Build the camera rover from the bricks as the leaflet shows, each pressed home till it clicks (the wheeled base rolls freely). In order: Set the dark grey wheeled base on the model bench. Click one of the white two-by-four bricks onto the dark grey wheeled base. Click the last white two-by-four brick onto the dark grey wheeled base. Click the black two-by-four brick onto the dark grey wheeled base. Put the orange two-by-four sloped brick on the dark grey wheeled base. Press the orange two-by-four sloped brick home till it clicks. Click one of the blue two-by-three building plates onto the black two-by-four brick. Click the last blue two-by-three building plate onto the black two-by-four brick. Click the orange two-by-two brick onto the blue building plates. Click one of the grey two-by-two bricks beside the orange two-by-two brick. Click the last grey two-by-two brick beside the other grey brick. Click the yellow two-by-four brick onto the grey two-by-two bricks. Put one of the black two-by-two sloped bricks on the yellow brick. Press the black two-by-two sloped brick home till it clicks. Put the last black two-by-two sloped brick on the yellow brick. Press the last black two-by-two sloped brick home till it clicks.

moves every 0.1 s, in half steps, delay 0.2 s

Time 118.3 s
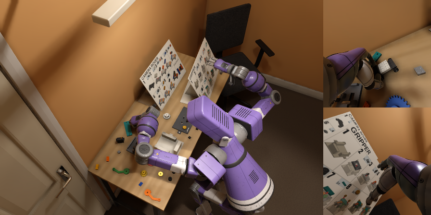C554 R587813555481577561422451538096t515488623i521606624m504606625r487607622e674833505 L459869480496600499599503486015t517474606i517433608m506456563r490457556e475812402

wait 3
L502502502500504500500
L501502504498506500500
L500502502
L500502502
L500504500
hold
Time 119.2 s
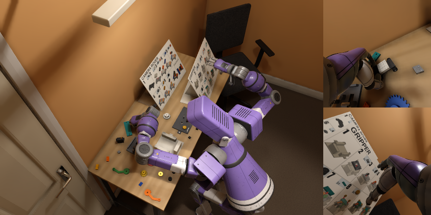C554 R587813555481577561422451538096t515488623i521606624m504606625r487607622e674833505 L459870481497600498598503483015t517474606i517433608m506456563r490457556e475812403

L500504500
L498504500
hold
hold
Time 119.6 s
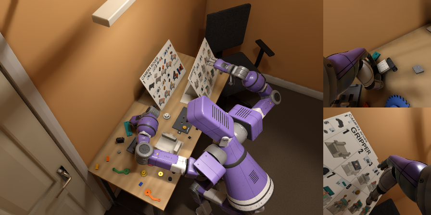C554 R587813555481577561422451538096t515488623i521606624m504606625r487607622e674833505 L459870481496600498598503483015t517474606i517433608m506456563r490457556e475812403

L500502500500500500500
hold
hold
hold
